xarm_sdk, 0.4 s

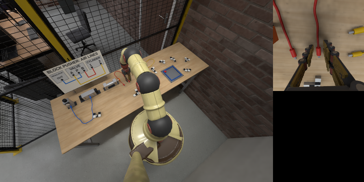R 660 -166 24, -17 -1 -99, 5 -100 0, 29. Base. Camera 34 152 1035, 38 -27 -88, -57 -82 0
arm.set_servo_cartesian([660.3, -166.4, 23.7, 179.8, 9.6, 2.8])
arm.set_gripper_position(188)
base.move(0.0, 0.0, 0.0)

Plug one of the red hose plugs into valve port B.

arm.set_servo_cartesian([659.7, -166.2, 18.9, 179.5, 9.5, 2.8])
arm.set_gripper_position(42)
base.move(0.2, 0.0, 0.0)
